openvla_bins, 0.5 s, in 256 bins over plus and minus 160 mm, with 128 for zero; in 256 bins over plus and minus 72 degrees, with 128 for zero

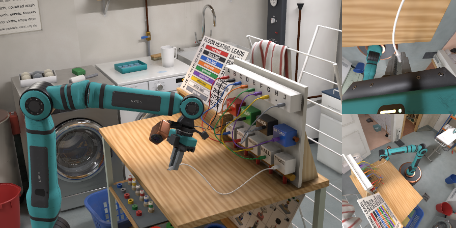R 11 186 1695, -29 95 15, 57 30 -76, 13. Camera 932, -4 -93 -37

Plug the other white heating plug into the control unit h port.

162 78 118 126 74 109 0
